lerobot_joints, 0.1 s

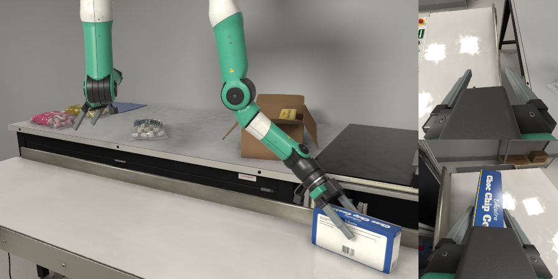R joints 87 0 52 -78 -22 96, -72 -572 77, -33 -70 -63, -90 43 0, 68. L joints 25 -19 119 148 77 -123, 180 422 223, 10 62 -78, 99 -16 0, 80. Torso joints 495. Base. Camera -1082 -534 581, 91 32 -27, 33 -94 -1
{"right_j1.pos": 87.3, "right_j2.pos": 0.5, "right_j3.pos": 51.8, "right_j4.pos": -78.4, "right_j5.pos": -22.0, "right_j6.pos": 95.8, "right_grip.pos": 85, "left_j1.pos": 25.0, "left_j2.pos": -19.1, "left_j3.pos": 118.9, "left_j4.pos": 148.0, "left_j5.pos": 77.4, "left_j6.pos": -123.4, "left_grip.pos": 100, "t1.pos": 494.9, "forward.pos": 0.0, "left.pos": 0.0, "turn_left.pos": 0.0}

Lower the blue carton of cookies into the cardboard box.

{"right_j1.pos": 87.4, "right_j2.pos": 0.5, "right_j3.pos": 51.8, "right_j4.pos": -78.4, "right_j5.pos": -22.0, "right_j6.pos": 95.8, "right_grip.pos": 81, "left_j1.pos": 25.0, "left_j2.pos": -19.1, "left_j3.pos": 118.9, "left_j4.pos": 148.0, "left_j5.pos": 77.4, "left_j6.pos": -123.4, "left_grip.pos": 100, "t1.pos": 494.9, "forward.pos": 0.0, "left.pos": -0.1, "turn_left.pos": 0.0}
